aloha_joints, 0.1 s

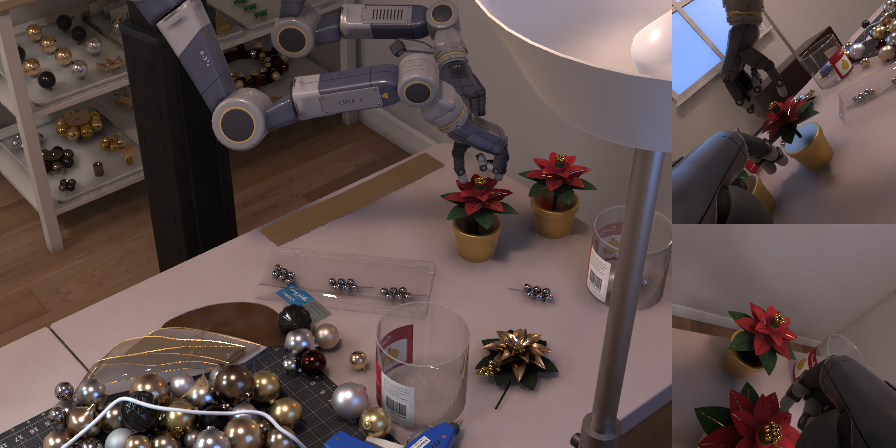R joints -8 41 -27 65 25 -64 -11, 580 60 170, 1 1 -100, 73 69 1, 30, tips 15 16 125, 15 78 126, 6 43 74, -10 40 66, -21 39 59. L joints 13 -4 15 97 58 -74 -76, 437 203 124, 28 -25 -93, -69 61 -38, 88, tips 15 5 124, 24 -98 126, 6 -98 126, -10 -40 66, -22 -39 59. Torso joints 655. Base. Camera 1375 -1289 1234, -51 61 -60, 78 62 -3
[0.221, -0.064, 0.268, 1.688, 1.007, -1.296, -1.332, 0.92, 0.015, 0.005, 0.124, 0.024, -0.098, 0.126, 0.006, -0.098, 0.126, -0.010, -0.040, 0.066, -0.022, -0.039, 0.059, -0.137, 0.716, -0.475, 1.126, 0.436, -1.124, -0.200, 0.31, 0.015, 0.016, 0.125, 0.015, 0.078, 0.126, 0.006, 0.043, 0.074, -0.010, 0.040, 0.066, -0.021, 0.039, 0.059, 0.655, 0.000, 0.000, 0.000]

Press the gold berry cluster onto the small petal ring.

[0.221, -0.064, 0.268, 1.689, 1.007, -1.296, -1.332, 0.92, 0.015, 0.006, 0.124, 0.024, -0.098, 0.126, 0.006, -0.099, 0.126, -0.010, -0.040, 0.066, -0.022, -0.039, 0.059, -0.132, 0.727, -0.472, 1.166, 0.435, -1.174, -0.187, 0.40, 0.016, 0.011, 0.125, 0.015, 0.083, 0.126, 0.006, 0.043, 0.074, -0.010, 0.041, 0.065, -0.021, 0.039, 0.059, 0.655, 0.000, 0.000, 0.000]
